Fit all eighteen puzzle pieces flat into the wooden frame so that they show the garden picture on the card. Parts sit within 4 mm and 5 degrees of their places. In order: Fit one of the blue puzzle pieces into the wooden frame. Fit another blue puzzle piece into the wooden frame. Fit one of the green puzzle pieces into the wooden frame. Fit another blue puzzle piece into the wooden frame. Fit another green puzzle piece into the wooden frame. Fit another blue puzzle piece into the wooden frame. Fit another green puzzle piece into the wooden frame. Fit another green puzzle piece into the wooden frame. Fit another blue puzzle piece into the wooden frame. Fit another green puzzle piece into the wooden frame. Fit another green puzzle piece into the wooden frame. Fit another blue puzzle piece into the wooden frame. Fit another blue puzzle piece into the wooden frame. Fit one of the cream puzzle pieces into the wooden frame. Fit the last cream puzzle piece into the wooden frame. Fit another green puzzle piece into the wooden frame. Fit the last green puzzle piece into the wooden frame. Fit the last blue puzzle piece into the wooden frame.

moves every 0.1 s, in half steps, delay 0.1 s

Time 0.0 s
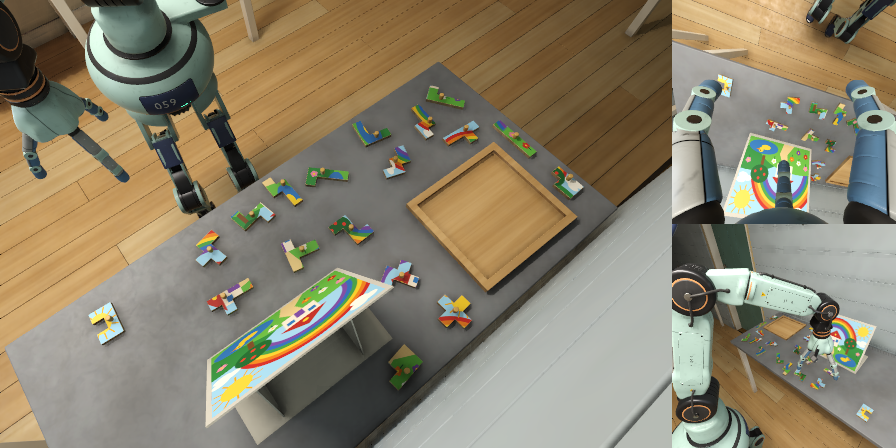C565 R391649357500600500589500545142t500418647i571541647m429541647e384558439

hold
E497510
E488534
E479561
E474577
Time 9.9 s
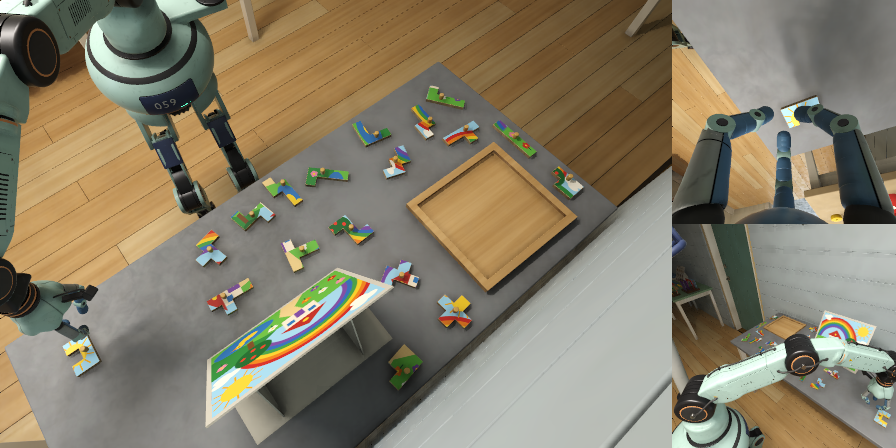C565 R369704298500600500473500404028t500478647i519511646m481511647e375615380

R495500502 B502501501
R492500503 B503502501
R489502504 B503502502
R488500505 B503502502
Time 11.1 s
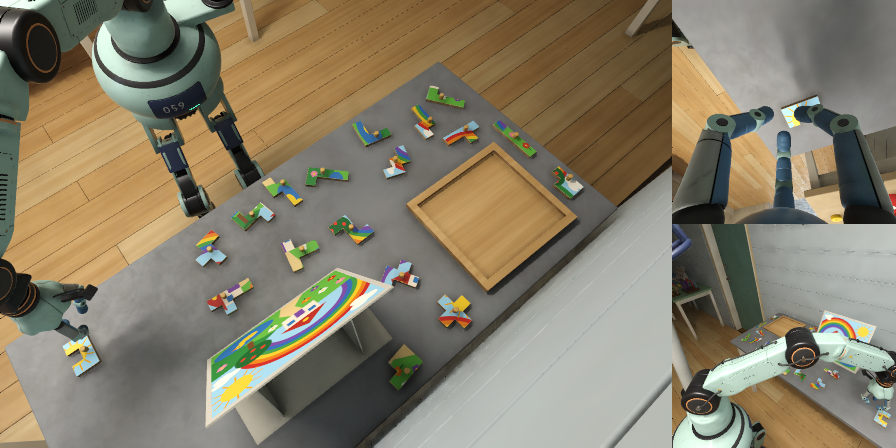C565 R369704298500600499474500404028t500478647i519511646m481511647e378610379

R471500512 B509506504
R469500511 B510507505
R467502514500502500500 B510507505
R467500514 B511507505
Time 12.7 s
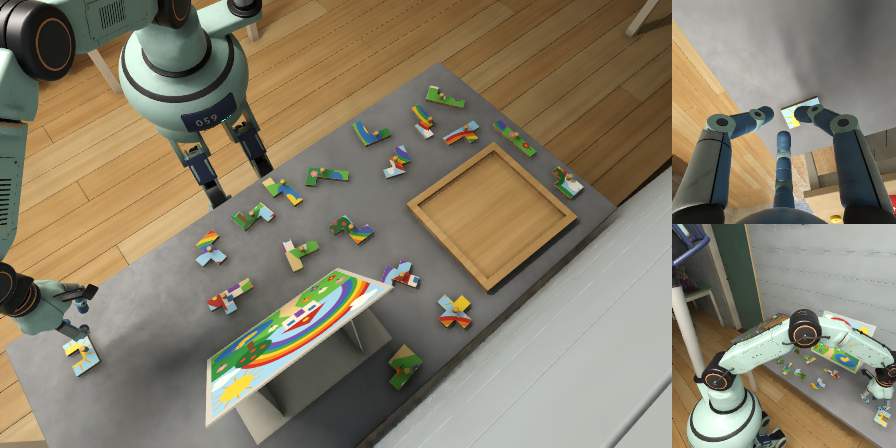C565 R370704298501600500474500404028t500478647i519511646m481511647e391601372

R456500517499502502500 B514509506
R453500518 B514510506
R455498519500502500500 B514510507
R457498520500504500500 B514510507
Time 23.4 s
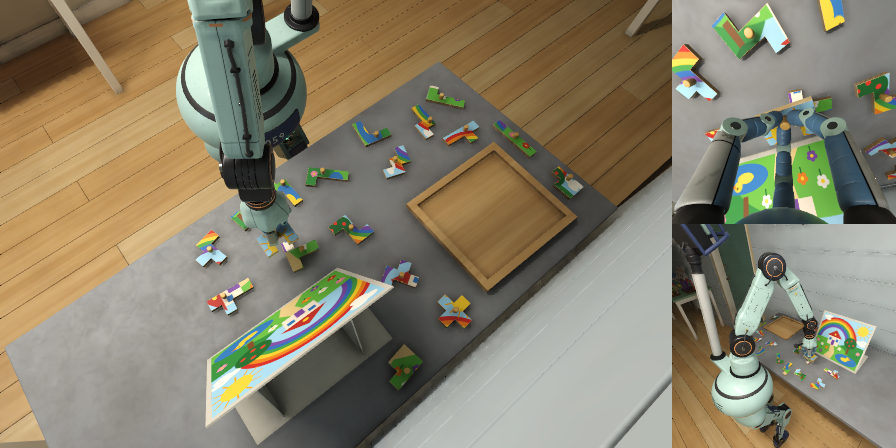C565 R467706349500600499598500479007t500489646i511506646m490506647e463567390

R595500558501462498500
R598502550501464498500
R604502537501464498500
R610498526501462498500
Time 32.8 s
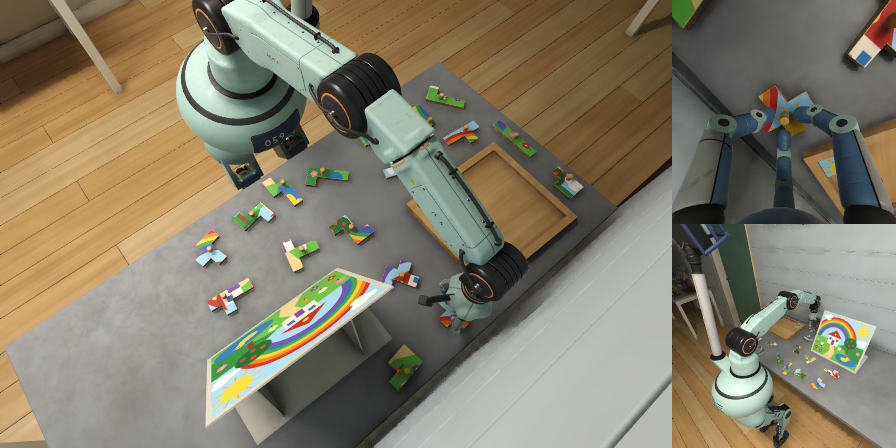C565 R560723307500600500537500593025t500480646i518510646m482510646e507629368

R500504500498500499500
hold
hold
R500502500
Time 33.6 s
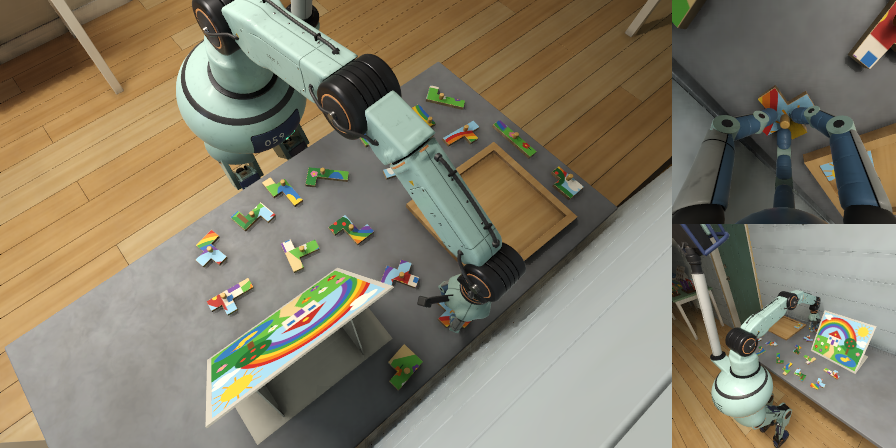C565 R560724307501600500537500593018t500483646i515509646m485508647e507628368

Rt500504500i496498500m504497500
Rt500504500i496497500m504497500
Rt500504500i496497500m505498500
Rt500504500i499500500m501500500
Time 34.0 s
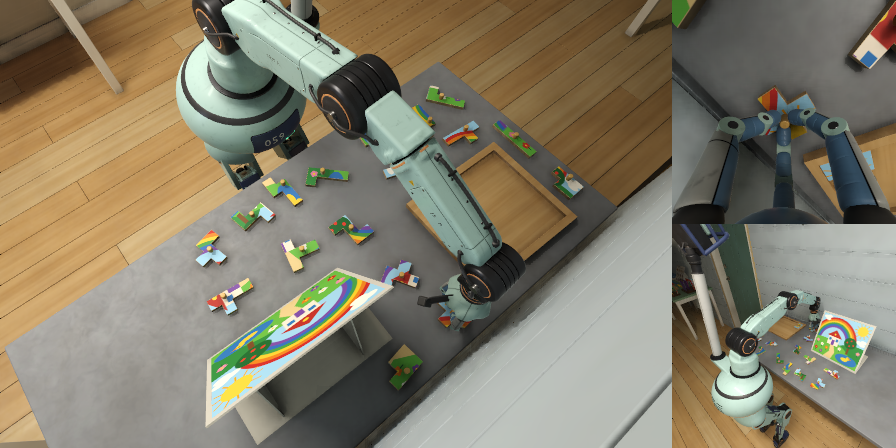C565 R560724307501600500537500593009t500488647i512507647m489506647e507628368

Rt500502499i496498498m504498498
Rt500504497i492496495m508496495
Ri492495495m508495495
Ri493496496m507496496
hold
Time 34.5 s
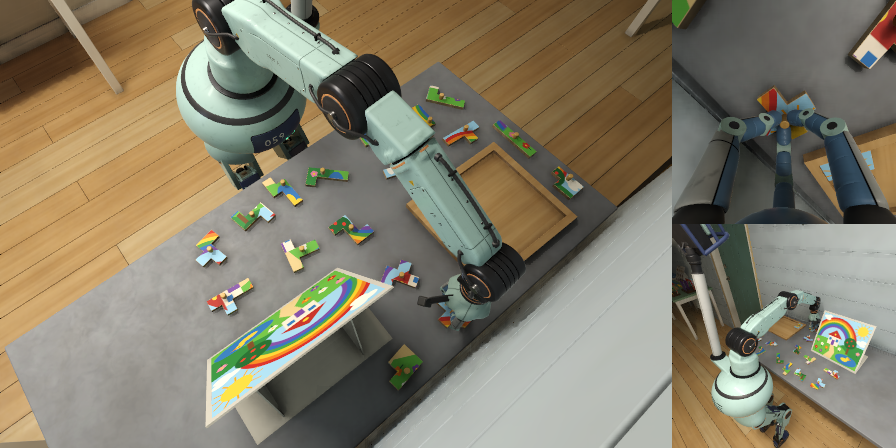C565 R560724307501600500537500593007t500488646i511506646m490505646e507628368

hold
R499490502
R499482504
R497476507
R496472512
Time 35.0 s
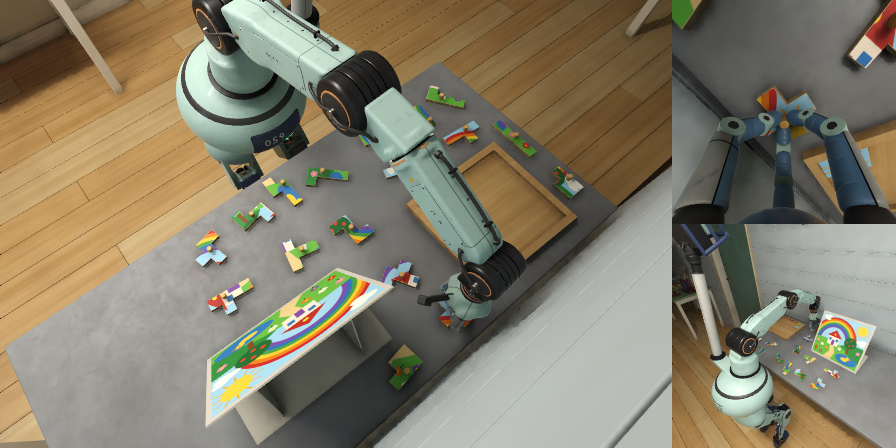C565 R560722308501600500537500593007t500488646i511506646m490505646e506625368

R492470519500506500500
R492470527502512501500
R489470532502522501500
R490472538500530500500
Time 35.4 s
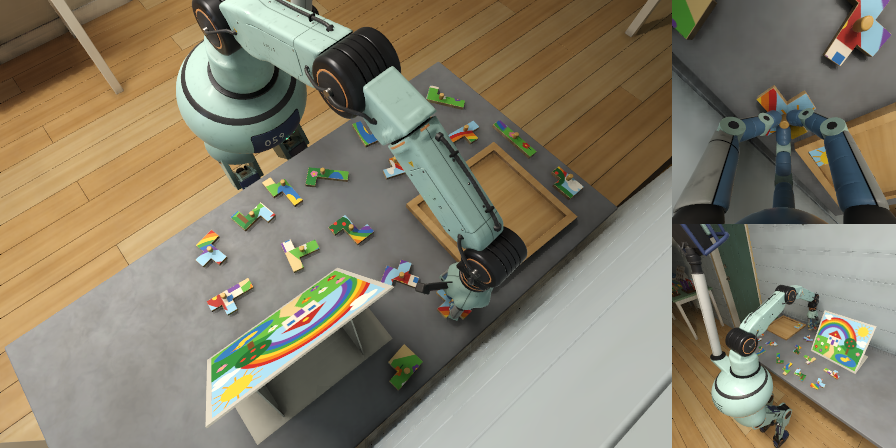C565 R558715312500600500543500590007t500488646i511506646m490505646e505614371

R491476537500536500500
R495482532502538501500
R498488524502538501500
R502494517500538500500
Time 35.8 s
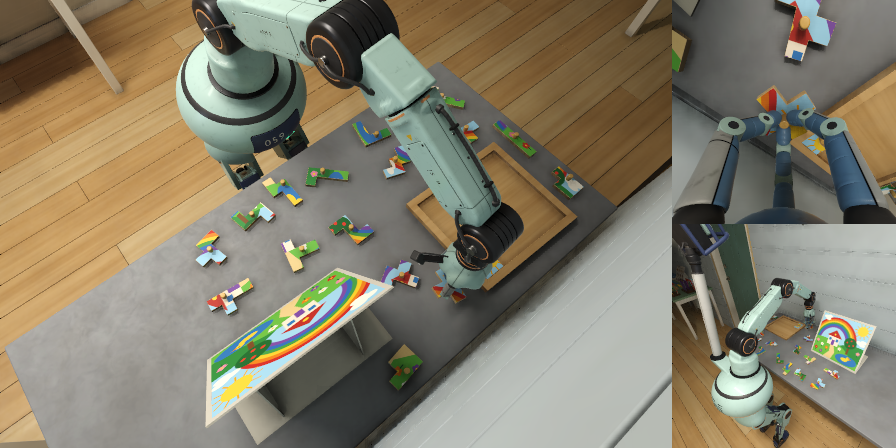C565 R557711320500600500566500575007t500488646i511506646m490505646e504605375

R505498517500538500500
R506498518502538501500
R506498518502536501500
R506498518500536500500
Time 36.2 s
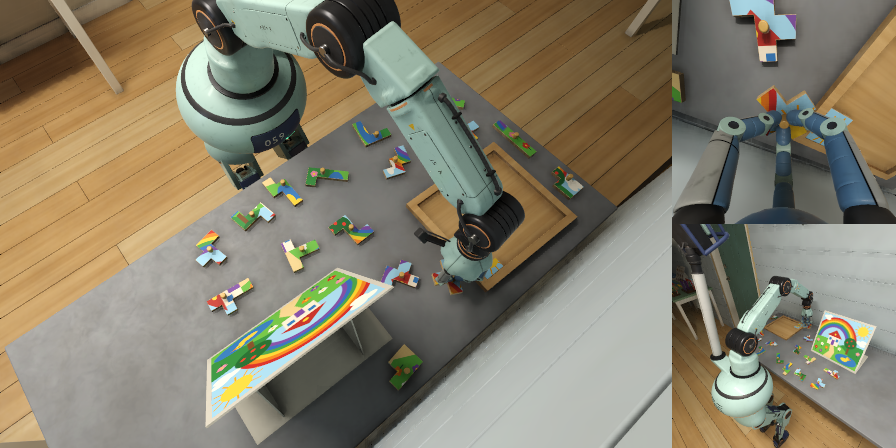C565 R558710324500600500585500553007t500488646i511506646m490505646e505604377

R507498516500538500500
R509498515500538500500
R510500516500538500500
R512500517500538500500
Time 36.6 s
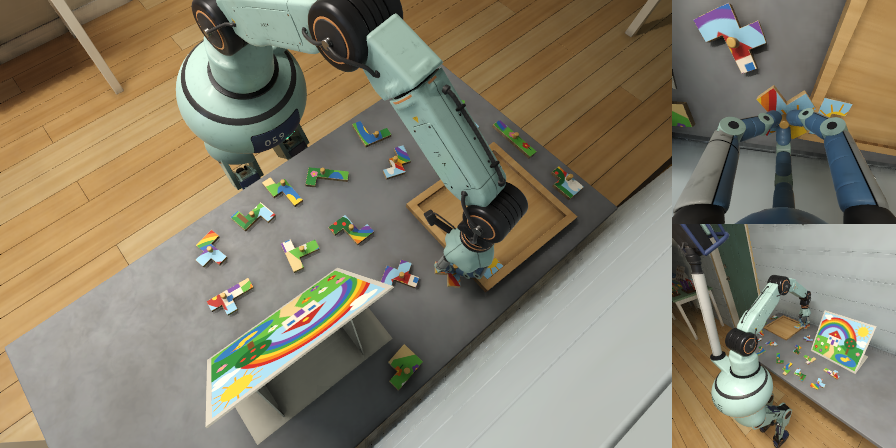C565 R559710327500600500596500527007t500488646i511506646m490505646e506602379

R512500514500538500500
R513498513500536500500
R513498513501536498500
R513500513501538498500
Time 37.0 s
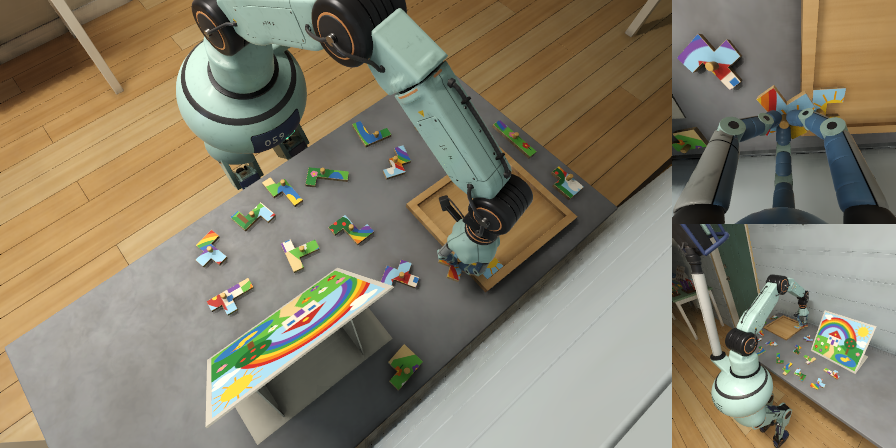C565 R562709330500600500600500499007t500488646i511506646m490505646e507602380

R514500511500538500500
R514500511500538500500
R515500510500538500500
R515500510500538500500
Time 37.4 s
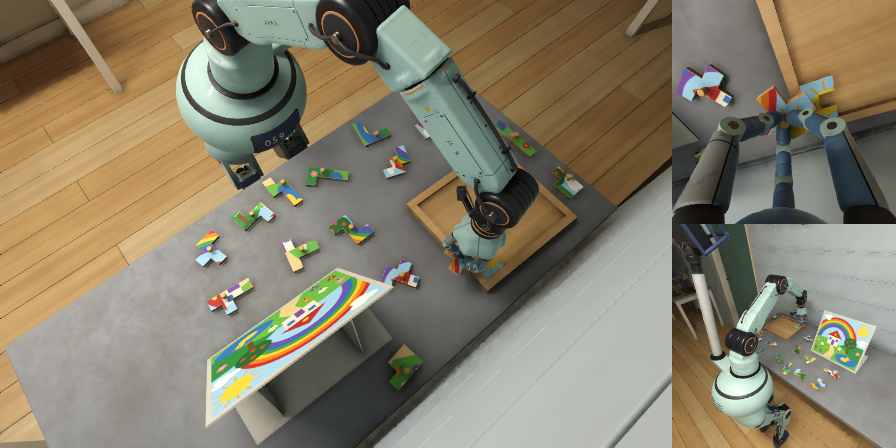C565 R565709333500600500595500470007t500488646i511506646m490505646e508603382

R515500510500538500500
R518498509500536500500
R520500511500536500500
R521502512500538500500
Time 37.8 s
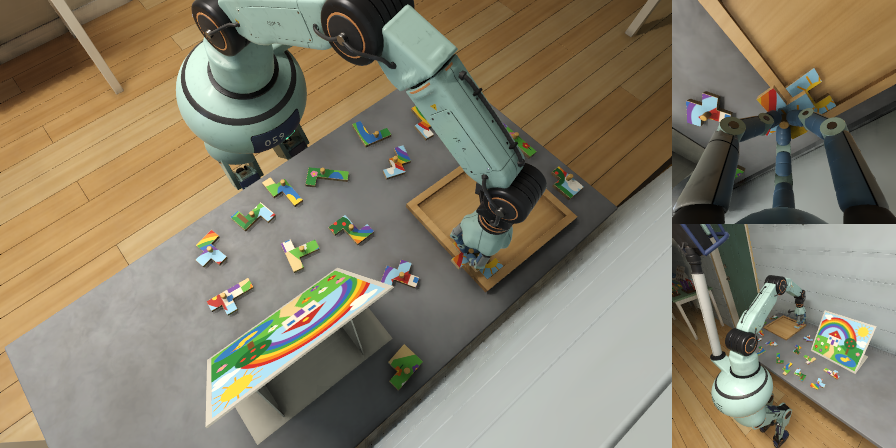C565 R569709335500600500583500444007t500488646i511506646m490505646e510604383

R524500512500538500500
R524500512500538500500
R525502510500538500500
R525502510500538500500
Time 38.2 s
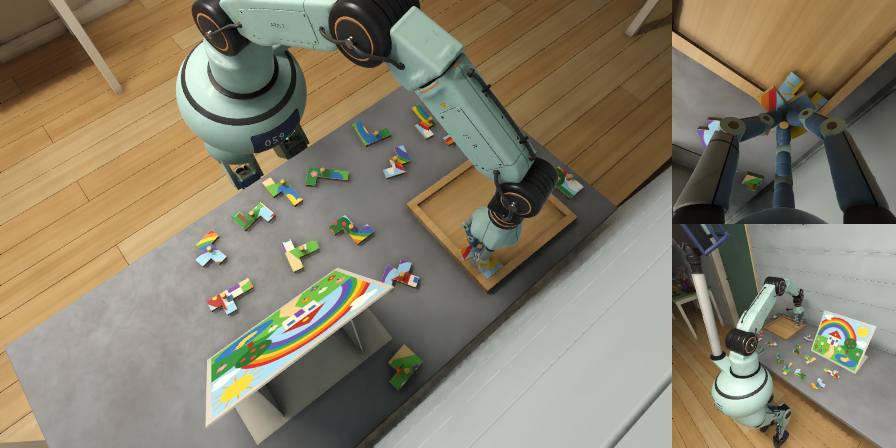C565 R574709338499600500563500422007t500488646i511506646m490505646e513607384

R524500512500536500500
R523500513500536500500
R524500512498538499500
R525500510500538497500
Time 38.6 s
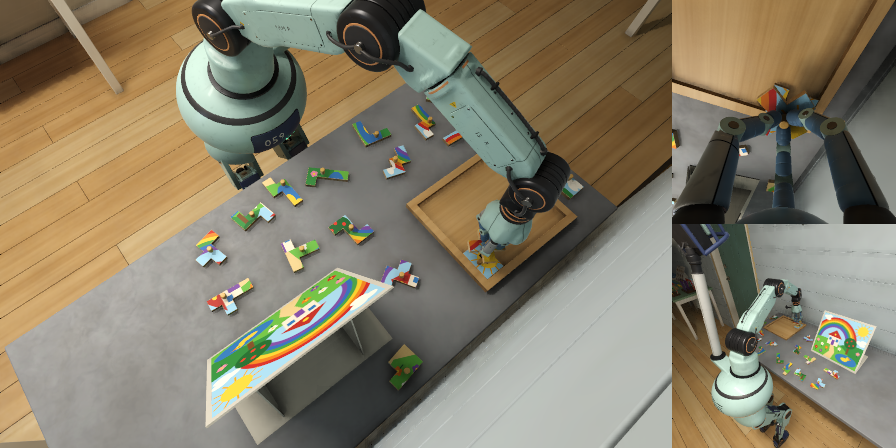C565 R579710340499600500539500408007t500488646i511506646m490505646e516610385

R522502510501536498500
R519502508500538500500
R518502507500538500500
R518502507500538500500
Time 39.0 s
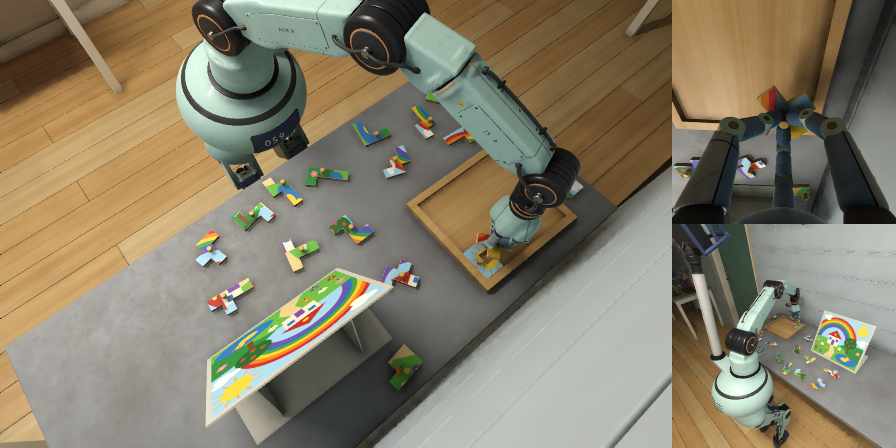C565 R584710342500600500511500401007t500488646i511506646m490505646e518613386

R515504507500538500500
R512502504500538500500
R509502502500536500500
R506502499500536500500
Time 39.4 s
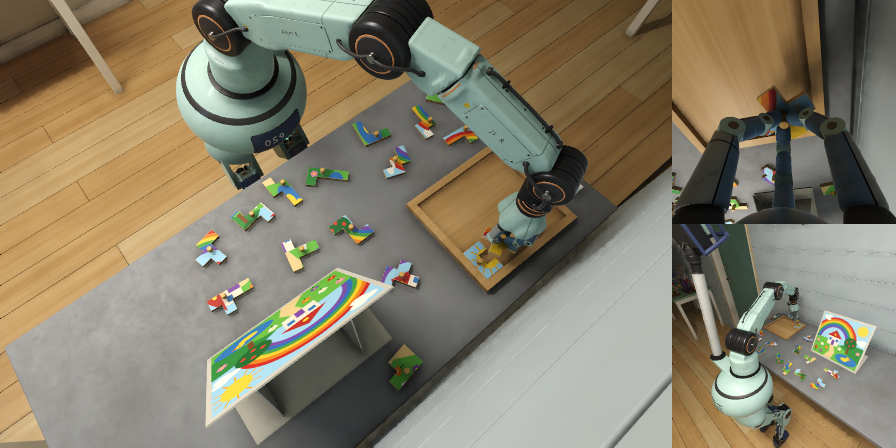C565 R587710343500600500481500402007t500488646i511506646m490505646e520616387

R503504500500536500500
R501504498500534500500
R500506497500524500500
R500508497500516500500
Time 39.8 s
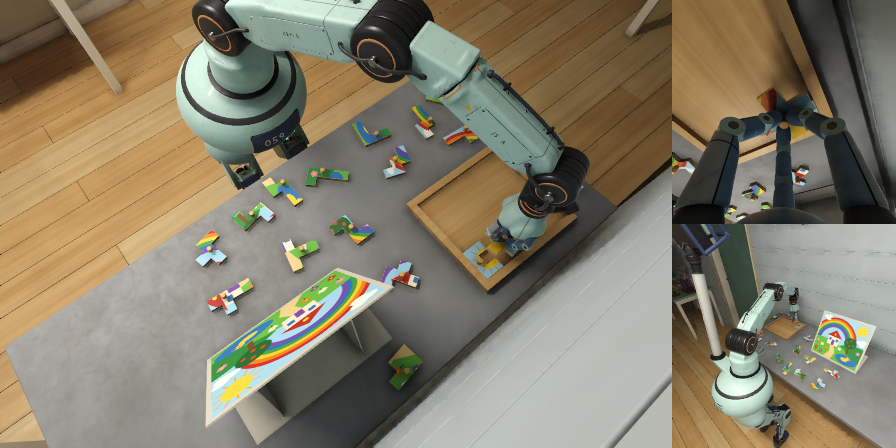C565 R588711343499600500457500410007t500488646i511506646m490505646e520617386

R501512496500508500500
R503514497
R500518500
R500522500
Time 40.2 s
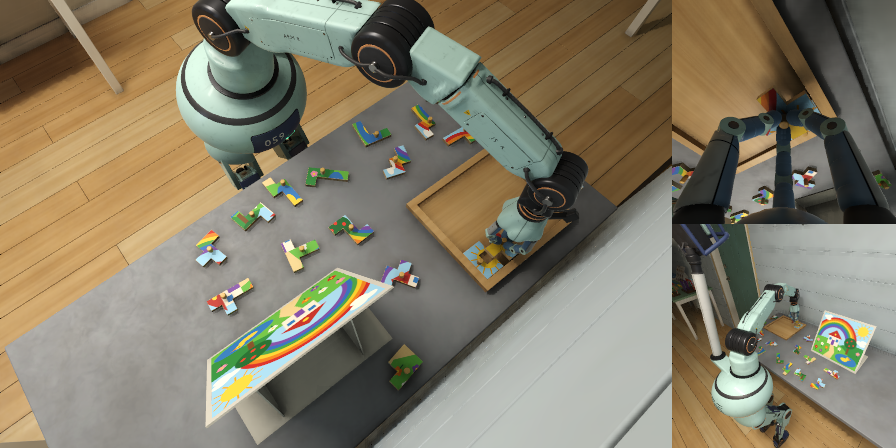C565 R588714342499600501452500412007t500488646i511506646m490505646e520620386

R498522499
R498518499
R499512502
R500504500
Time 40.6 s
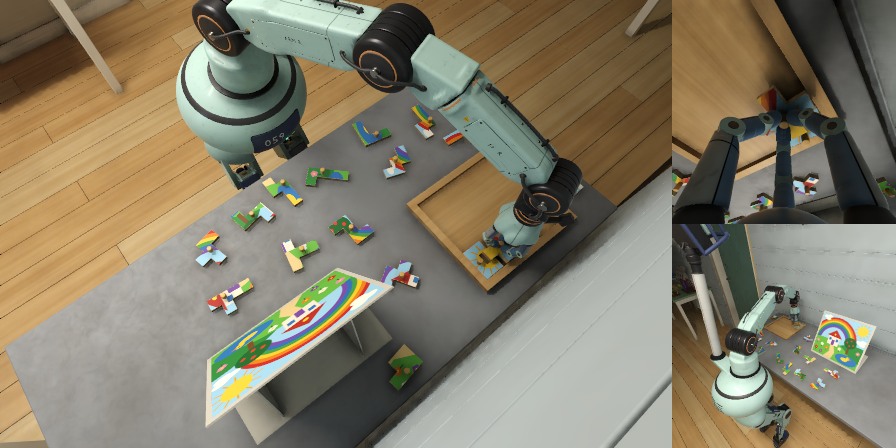C565 R588718342499600501452500412007t500488646i511506646m490505646e521622386

hold
hold
Rt500505498i494496497m506496497
R498502499500502500500
hold
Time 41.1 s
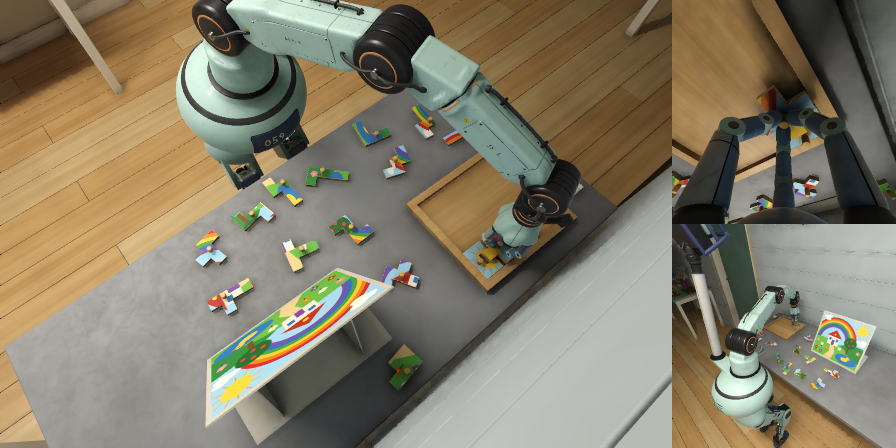C565 R588719342500600500452500412008t500488646i511506646m490505646e521622385

R500506497
R501510498
R500512500
R500510500
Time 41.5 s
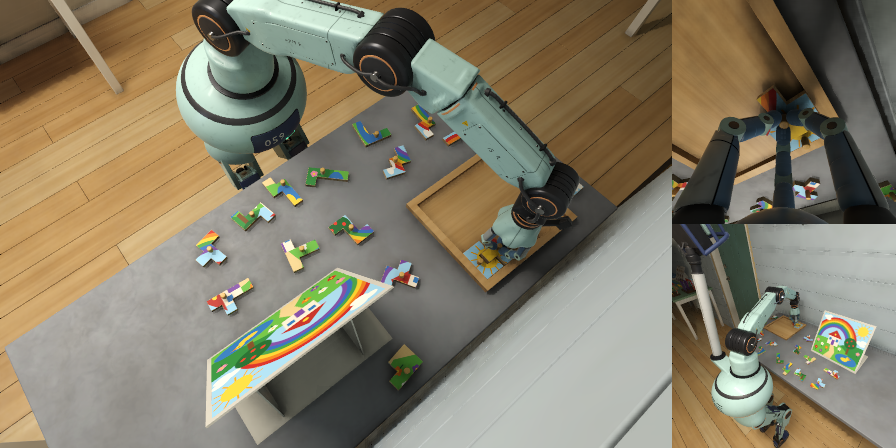C565 R588721342499600501452500412008t500488646i511506646m490505646e521623385

hold
R500502500
hold
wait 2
R497500500
